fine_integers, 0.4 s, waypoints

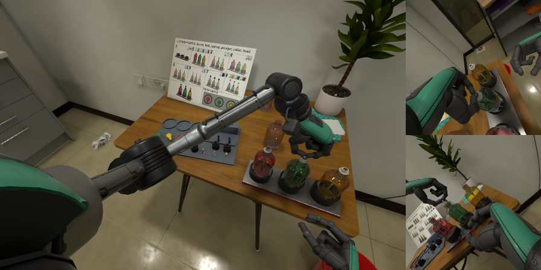R 376 -101 818, 53 84 -14, 84 -54 0, 15, tips 15 32 124, 23 61 125, 6 62 125, -10 40 66, -22 39 60. L 513 -53 902, 0 0 -100, -20 98 0, 0, tips 17 -37 106, 19 -52 108, 7 -44 68, -10 -41 60, -21 -40 54. Base. Head 27 39. Camera 128 39 1303, 61 35 -71, 45 -89 -5
37604,-10067,81755,-17445,-9597,-15113,1482,1489,3185,12413,2344,6134,12517,630,6201,12546,-1009,4026,6616,-2168,3904,5981,51347,-5332,90162,3147,-31243,-5,0,1725,-3748,10647,1898,-5228,10813,671,-4409,6786,-953,-4124,5964,-2143,-4038,5424,0,0,0,4699,6791

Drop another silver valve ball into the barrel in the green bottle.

37578,-10043,81766,-17445,-9598,-15113,1499,1468,3137,12448,2343,6141,12516,625,6219,12484,-1016,4099,6594,-2146,3911,5975,51357,-5341,89827,3173,-31208,29,0,1725,-3848,10647,1898,-5127,10813,666,-4418,6809,-953,-4124,6064,-2150,-4000,5389,0,-12,0,4690,6791
